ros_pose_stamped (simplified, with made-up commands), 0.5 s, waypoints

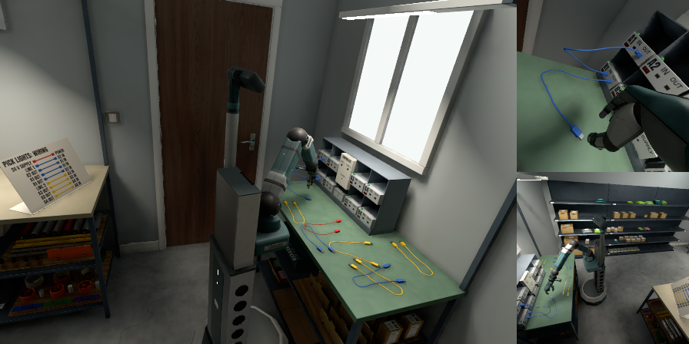R 587 359 117, 2 2 -100, 85 53 3, 21, tips 16 22 124, 15 72 125, 6 44 74. Base. Camera -515 -910 918, 44 79 -41, 89 -45 10
pose: {position: {x: 0.5865, y: 0.3586, z: 0.1170}, orientation: {x: 0.483, y: 0.876, z: 0.014, w: 0.004}}
gripper: {position: 0.0211}
thumb: {thumb_x: 0.0155, thumb_y: 0.0215, thumb_z: 0.1241}
index: {index_x: 0.0154, index_y: 0.0716, index_z: 0.1253}
middle: {middle_x: 0.0060, middle_y: 0.0437, middle_z: 0.0739}
base: {forward: 0.0000, left: 0.0000, turn_left: 0.000}

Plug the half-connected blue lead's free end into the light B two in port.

pose: {position: {x: 0.6003, y: 0.3632, z: 0.0533}, orientation: {x: 0.521, y: 0.853, z: 0.021, w: -0.023}}
gripper: {position: 0.0212}
thumb: {thumb_x: 0.0156, thumb_y: 0.0213, thumb_z: 0.1241}
index: {index_x: 0.0153, index_y: 0.0717, index_z: 0.1253}
middle: {middle_x: 0.0061, middle_y: 0.0432, middle_z: 0.0740}
base: {forward: -0.0001, left: 0.0000, turn_left: 0.000}
